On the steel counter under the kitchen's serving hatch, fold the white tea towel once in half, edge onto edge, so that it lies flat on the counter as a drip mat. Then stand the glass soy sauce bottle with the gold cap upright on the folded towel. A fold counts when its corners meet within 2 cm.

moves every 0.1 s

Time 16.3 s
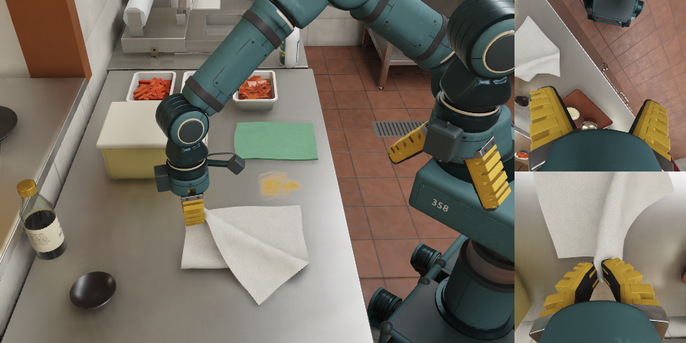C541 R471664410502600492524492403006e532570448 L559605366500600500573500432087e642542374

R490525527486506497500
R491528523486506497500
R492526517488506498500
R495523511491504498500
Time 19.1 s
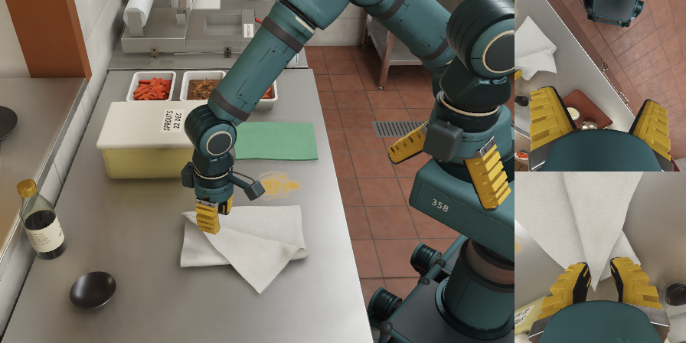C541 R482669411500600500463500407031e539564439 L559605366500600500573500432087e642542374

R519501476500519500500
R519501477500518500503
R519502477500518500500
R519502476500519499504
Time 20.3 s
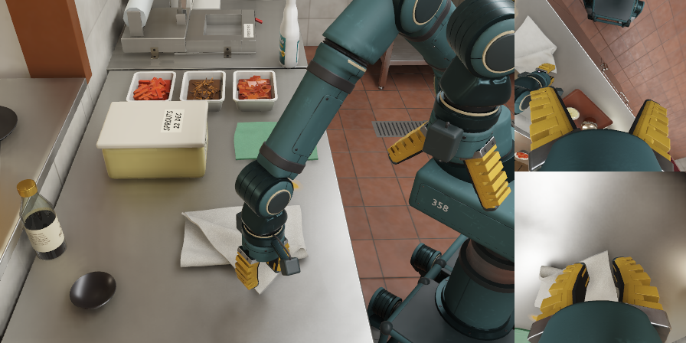C541 R503676386500600500421500438036e550565419 L559605366500600500573500432087e642542374

hold
R500500500
R499501500
R499509503500498500500
R498517506500496500500
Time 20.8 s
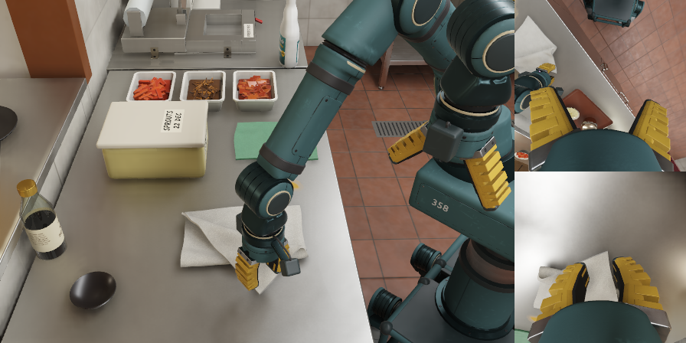C541 R503678387500600500422500437036e549566419 L559605366500600500573500432087e642542374

R497518507500495499500
R497515506500495499500
R499511504500496500500
R500507501
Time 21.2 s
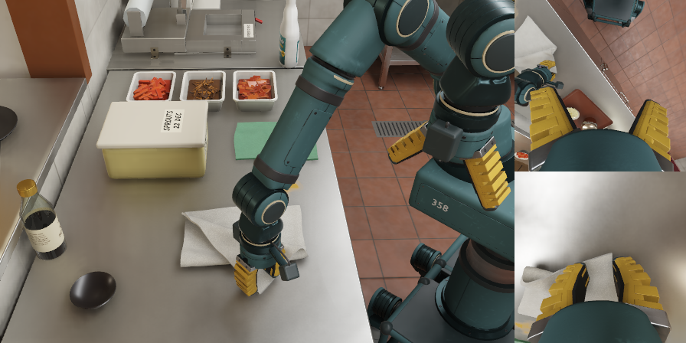C541 R502685389501600500426501432036e545570419 L559605366500600500573500432087e642542374

R500505500
R500504500
hold
R500503501499500500490
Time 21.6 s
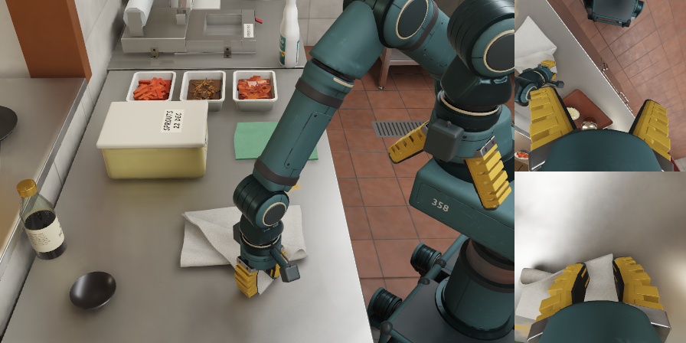C541 R503685389500600500427501432036e545570418 L560605366500600500573500432087e642542374

R501503502499500500490
R503502504500500500490
R504502504500500500490
R504502504500500501490
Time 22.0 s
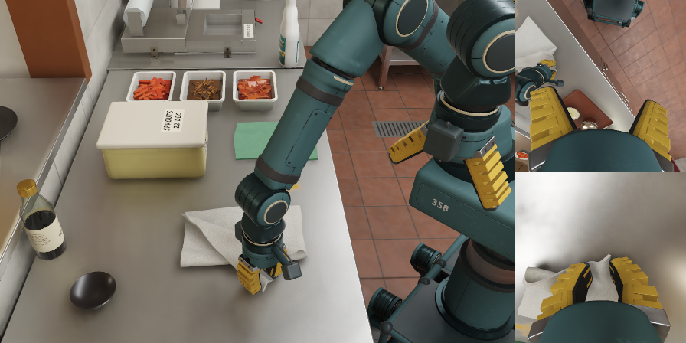C541 R503685390501600500427501432028e545569419 L559605366500600500573500432087e642542374

R504502504500500501490
R504502503500500500490
R503502503500500500490
R501502501499500500493
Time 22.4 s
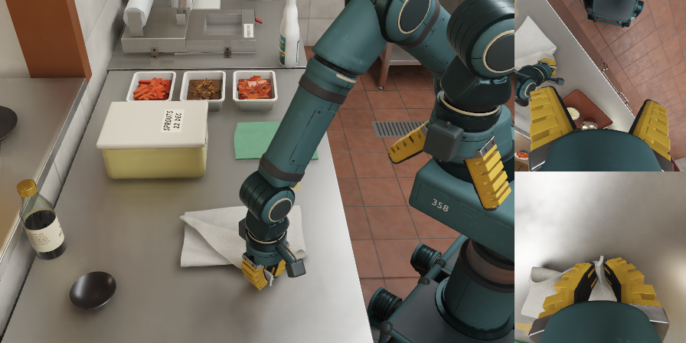C541 R505685391500600500427500432012e546568420 L559605366500600500573500432087e642542374

R500502500499500500494
hold
hold
R500502500
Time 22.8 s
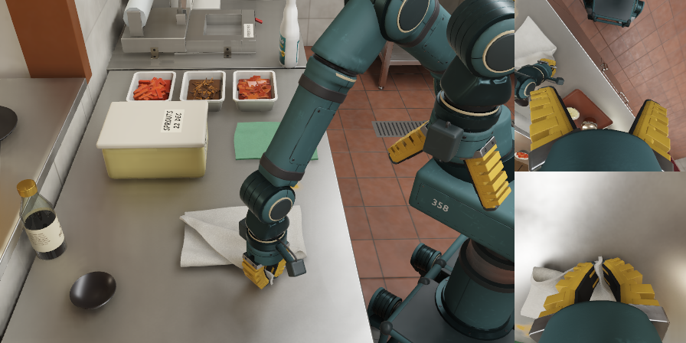C541 R505685391500600500427500432006e546568420 L560605366500600500573500432087e642542374

R500502500500501500490
hold
R500502500500500500500
hold
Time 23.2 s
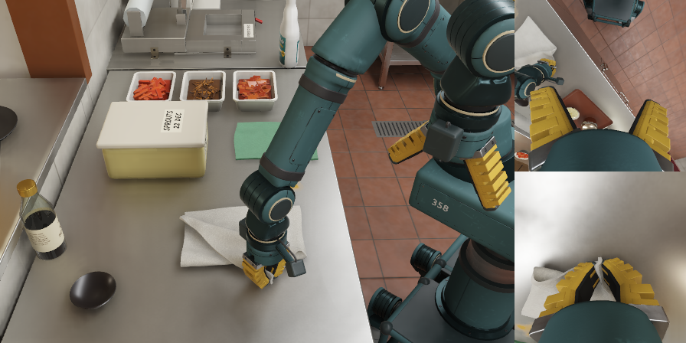C541 R505685392500600500427500432003e546568420 L560605366500600500573500432087e642542374

hold
hold
R501495502498497501500
R501487503496494501500
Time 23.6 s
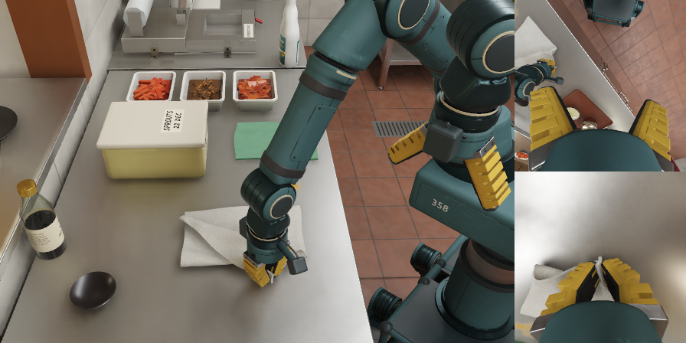C541 R505684392500600498429499430003e546567421 L559605366500600500573500432087e642542374

R502477506494490502500
R504471509493487503500
R506468514492485503500
R507470518491485503500
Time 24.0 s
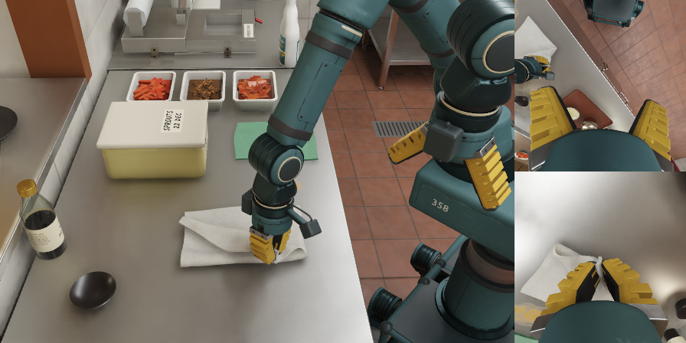C541 R507672396497599487443488418002e548558434 L559605366500600500573500432087e642542374

R508475522491484503500
R510480525491484503500
R511486528492485503500
R511491530492484503500
